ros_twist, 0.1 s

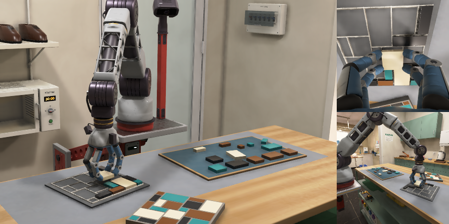R 728 -406 40, 0 0 -100, -18 98 0, 41, tips 18 -29 146, 18 28 146, -18 28 146, -18 -29 146. Camera 1945 -1087 570, -77 59 -23, 60 80 2

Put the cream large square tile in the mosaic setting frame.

twist: {linear: {x: -0.002, y: 0.001, z: -0.026}, angular: {x: 0.00, y: 0.00, z: 0.00}}
gripper: {position: 0.027}
thumb: {thumb_x: 0.000, thumb_y: 0.000, thumb_z: 0.000}
index: {index_x: 0.000, index_y: 0.000, index_z: 0.000}
middle: {middle_x: 0.000, middle_y: 0.000, middle_z: 0.000}
ring: {ring_x: 0.000, ring_y: 0.000, ring_z: 0.000}
